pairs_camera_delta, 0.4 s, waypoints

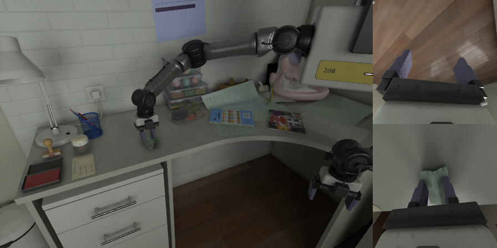R -170 52 895, 0 87 49, 88 -23 41, 35. L 463 240 655, 0 87 49, 92 19 -35, 94. Camera 1263, 0 -87 -49

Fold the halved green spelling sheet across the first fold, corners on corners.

R: position x=+0 y=-7 z=-3 | L: position x=+0 y=+0 z=+0 rotation rx=+0.0 ry=-0.1 rz=+0.0
